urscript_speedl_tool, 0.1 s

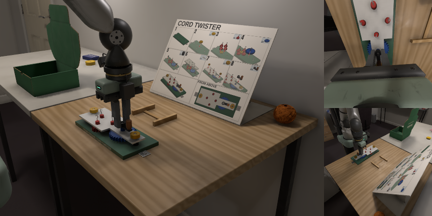R -110 327 707, 0 100 0, 77 0 64, 17. Camera 383, -1 38 93, 100 2 0

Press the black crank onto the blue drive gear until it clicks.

speedl(in_tool([0.000, 0.000, 0.010, 0.00, 0.00, 0.00]), a=5)
rq_move(182)
